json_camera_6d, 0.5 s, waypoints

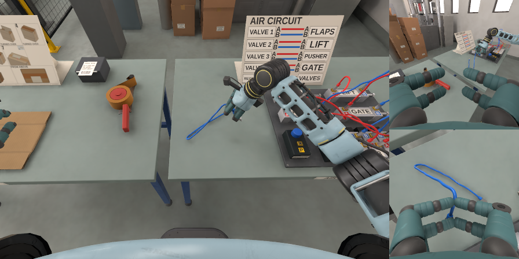R 131 -74 669, -31 31 90, 42 -80 42, 0, tips 19 -7 109, 19 8 108, -19 6 105, -19 -5 105. L -400 -42 399, 71 -45 54, 68 61 -40, 26, tips 19 21 109, 19 -21 109, -19 -21 109, -19 21 109. Base. Head 0 57. Camera 1478, 0 -54 -84
{"right": {"position": [0.131, -0.074, 0.669], "rotation": [-0.853, -0.509, -0.120, 0.419, -0.803, 0.424], "gripper": 0.000, "thumb": [0.019, -0.007, 0.109], "index": [0.019, 0.008, 0.108], "middle": [-0.019, 0.006, 0.105], "ring": [-0.019, -0.005, 0.105]}, "left": {"position": [-0.400, -0.042, 0.399], "rotation": [0.150, -0.654, -0.741, 0.684, 0.610, -0.400], "gripper": 0.026, "thumb": [0.019, 0.021, 0.109], "index": [0.019, -0.021, 0.109], "middle": [-0.019, -0.021, 0.109], "ring": [-0.019, 0.021, 0.109]}, "base": [0.000, 0.000, 0.000], "head": [0.000, 0.997]}

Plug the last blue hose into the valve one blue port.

{"right": {"position": [0.177, -0.024, 0.716], "rotation": [-0.902, -0.419, 0.105, 0.413, -0.767, 0.491], "gripper": 0.000, "thumb": [0.019, 0.002, 0.101], "index": [0.019, -0.005, 0.097], "middle": [-0.019, -0.001, 0.099], "ring": [-0.019, 0.001, 0.100]}, "left": {"position": [-0.400, -0.042, 0.399], "rotation": [0.150, -0.654, -0.741, 0.684, 0.610, -0.400], "gripper": 0.027, "thumb": [0.019, 0.022, 0.109], "index": [0.019, -0.022, 0.109], "middle": [-0.019, -0.021, 0.109], "ring": [-0.019, 0.022, 0.109]}, "base": [0.000, 0.000, 0.000], "head": [-0.002, 0.996]}
